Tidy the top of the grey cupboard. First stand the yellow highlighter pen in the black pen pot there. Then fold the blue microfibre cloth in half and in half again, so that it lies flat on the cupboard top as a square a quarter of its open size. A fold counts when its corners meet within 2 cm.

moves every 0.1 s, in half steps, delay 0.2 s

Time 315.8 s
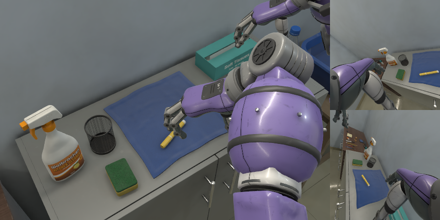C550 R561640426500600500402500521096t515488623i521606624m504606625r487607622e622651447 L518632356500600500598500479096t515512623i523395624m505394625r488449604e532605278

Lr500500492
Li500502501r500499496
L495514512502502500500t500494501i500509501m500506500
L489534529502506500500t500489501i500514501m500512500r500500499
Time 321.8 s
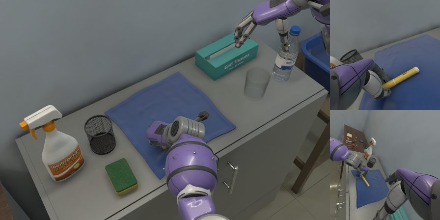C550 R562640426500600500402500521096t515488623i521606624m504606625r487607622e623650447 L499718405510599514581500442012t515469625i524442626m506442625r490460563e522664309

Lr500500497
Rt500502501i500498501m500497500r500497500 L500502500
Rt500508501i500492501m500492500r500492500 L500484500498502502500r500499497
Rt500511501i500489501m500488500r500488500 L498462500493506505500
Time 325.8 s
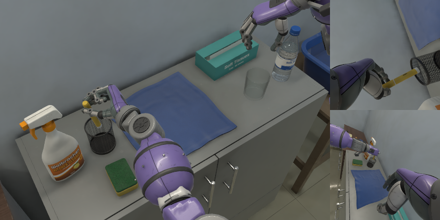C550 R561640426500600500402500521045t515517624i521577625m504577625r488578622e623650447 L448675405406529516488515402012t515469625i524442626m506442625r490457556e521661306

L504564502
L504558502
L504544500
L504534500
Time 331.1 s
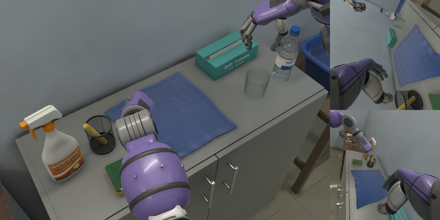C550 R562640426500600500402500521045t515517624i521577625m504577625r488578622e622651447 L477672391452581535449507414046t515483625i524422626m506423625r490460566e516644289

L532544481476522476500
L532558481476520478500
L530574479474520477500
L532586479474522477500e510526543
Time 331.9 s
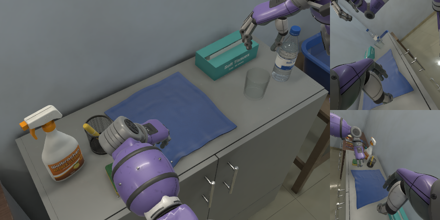C550 R562640426500600500402500521045t515517624i521577625m504577625r488578622e622651447 L492699383489598514427501432046t515483625i524422626m506423625r490460566e519653304

L509532495492506495500e508514519
L502514498
hold
L500498500
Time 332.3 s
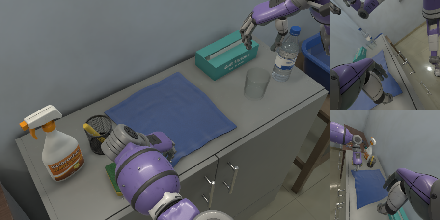C550 R561640426500600500402500521045t515517624i521577625m504577625r488578622e623651447 L494707381494600508424500435046t515483625i524422626m506423625r490460566e521657308

hold
hold
hold
R498500498498500500500
R491504493492500501500
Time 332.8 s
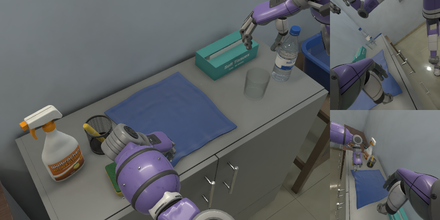C550 R562640426500600500402500521045t515517624i521577625m504577625r488578622e623650447 L494707381493599508424500435046t515483625i524422626m506423625r490460566e521657308

R481506484484500500500
R472510475474502501500
R465510466464504500500e488510503
R456510457454504499500e477514506
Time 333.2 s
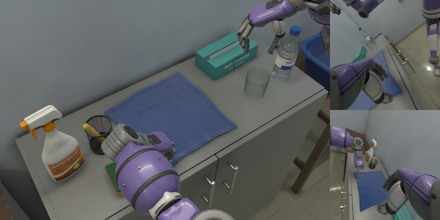C550 R558641422499599489402502521045t515517624i521577625m504577625r488578622e622651447 L494707381493599508424500435046t515483625i524422626m506423625r490460566e521657308

R449508451444506497500e482510504
R443506442432510493500e478516504
R438500438423514490500e478516502
R432492437413518483500e476514502
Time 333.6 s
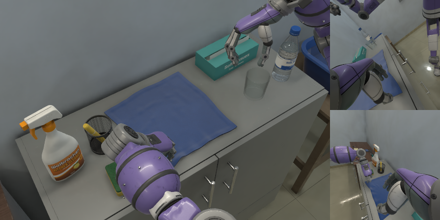C550 R549643411501588452404513523045t515517624i521577625m504577625r488578622e618653448 L494707381493599508424500435046t515483625i524422626m506423625r490460566e521657308

R426486438404522475500e474518501
R417480446395528464500e472518501
R410478459392532455500e472518499
R398476476387538445500e472518497
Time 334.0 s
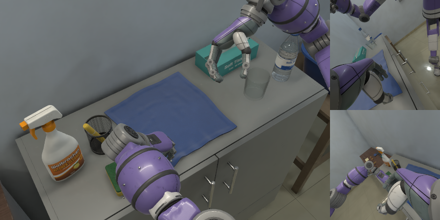C550 R534639396502540408413546518045t515517624i521577625m504577625r488578622e611657448 L494707381493599508424500435046t515483625i524422626m506423625r490460566e521657308

R382486494380542432500e470516497
R369506519377542422500e466518497
R359524542374546415500e462522494
R349546564370548411500e459520492
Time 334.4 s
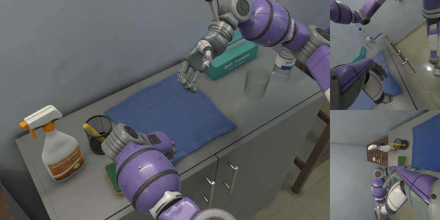C550 R509633394476464410446582482045t515517624i521577625m504577625r488578622e604661447 L494707381494600508424500435046t515483625i524422626m506423625r490460566e521657308

R343570585364550408500e451516489
R341592603364552410500e441514486
R353600608373554421500e437508484
R373604602386554433500e436504480
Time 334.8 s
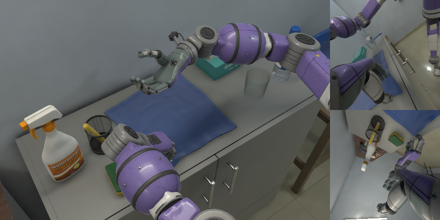C550 R476644412421443477479560422045t515517624i521577625m504577625r488578622e593665445 L494707381493599508424500435046t515483625i524422626m506423625r490460566e521657308

R394604594399554440500e436498478
R414600582411554445500e436494474
R431602570421552448500
R446596559424552450500e439482470
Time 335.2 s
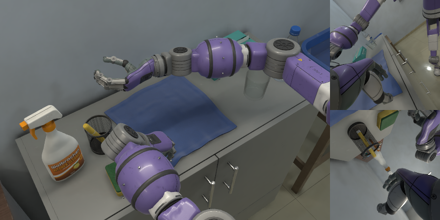C550 R453667434408489538461508408045t515517624i521577625m504577625r488578622e580665440 L494707381493599508424500435046t515483625i524422626m506423625r490460566e521657308

R463594547430550453500e441480468
R477592532434548451500
R488576521440546456500
R499564510448542461500e453478467
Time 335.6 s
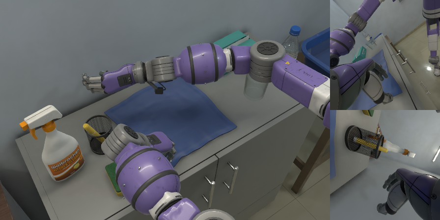C550 R445688444431542559431485429045t515517624i521577625m504577625r488578622e568661433 L494706381493599508424500435046t515483625i524422626m506423625r490460566e522656308

R506548501453540463500e457474468
R511534493459536468500e461474470
R513524487461534470500e465474468
R514516483466530475500e471474471
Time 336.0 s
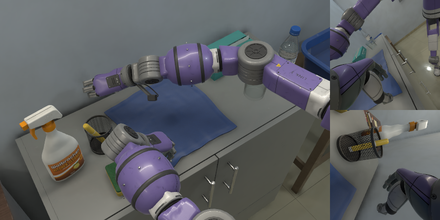C550 R447701445463575554411486457045t515517624i521577625m504577625r488578622e559656427 L494707381493599508424500435046t515483625i524422626m506423625r490460566e521657308

R512508481470526477500e473474469
R512504481474522481500e478480476
R510496483477518486500e484482480
R510496485483514488500e485486485
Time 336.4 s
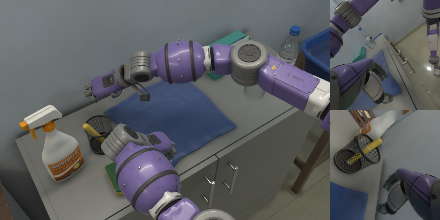C550 R450703440485590540403494478045t515517624i521577625m504577625r488578622e554651421 L494707381493599508424500435046t515483625i524422626m506423625r490460566e521657308

R507492487487510491500e489488487
R505494488491508493500e491492489
R503498492494504495500
hold
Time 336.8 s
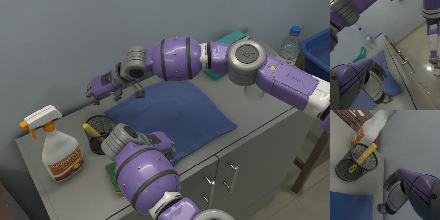C550 R452703437495595532401499486045t515517624i521577625m504577625r488578622e551649418 L494706381493599508424500435046t515483625i524422626m506423625r490460566e521657308

hold
R504516500500502500500 L500512504
R506532499 L497526508500502500500
R510546499500502500500 L495536508
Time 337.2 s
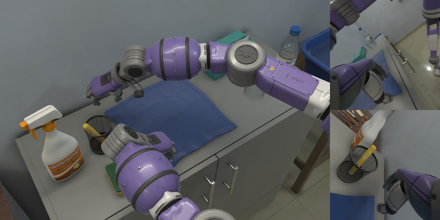C550 R453703437496595531401500487045t515517624i521577625m504577625r488578622e551649418 L494707381493599508424500435046t515483625i524422626m506423625r490460566e522657309

R510550499500502500500 L495536508500502500500
R508546499 L498534504500502500500
R504540498 L500530502
R502534500 L500526500
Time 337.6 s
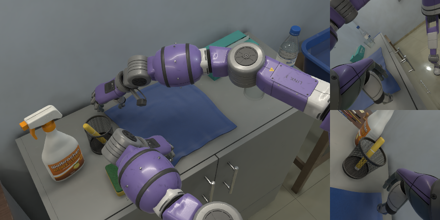C550 R455713436497595531401500488045t515517624i521577625m504577625r488578622e553653420 L493714383494600508423500437046t515483625i524422626m506423625r490460566e525661314

R500526500 L498518502
R500514500 L500510502
L500506500i499500499
hold
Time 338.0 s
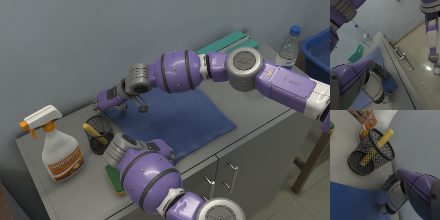C550 R455718436497595531401500488045t515517624i521577625m504577625r488578622e552656420 L493718383494599508423501437045t515483625i524423626m506423625r490460566e527663317

hold
R498504502
R498506502
R500506500
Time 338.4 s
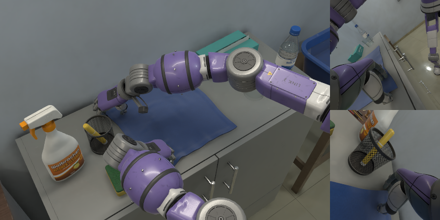C550 R455718437496595531401500488045t515517624i521577625m504577625r488578622e552656420 L493718383494599508423501437046t515483625i523423625m506423625r490460566e526663316

hold
Rt500500501 Li501500501
hold
Rt500502500i500498500m500497500r500497500 Lt500496500i501502501m500503500
Rt500505500i500496500m500495500r500495500 L500504502t500494500i500505500m500505500
R502506502t500506500r500495500 Li500506500m500505500
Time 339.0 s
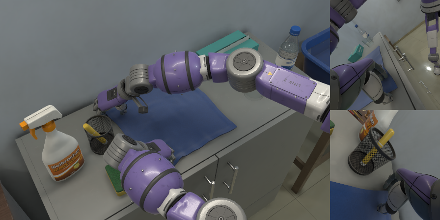C550 R455718436496595531401500488045t515517625i521577625m504577625r488578622e552656420 L493718383494599508423501437046t515483625i524423626m506423625r490460566e526663317

R504506502i500496500m500495500r500495500 L502506502t500494500i500506500m500505500
R506506503t501505500i500496500m500495500r500495500 Lt500495500i500506500m500505500
Rt501506500i501496500m500495500r500495500 L500506502t500495500i500506500m500505500
R504506502i501495500m500495500r500495500 L500506502t500494500i500506500m500505500
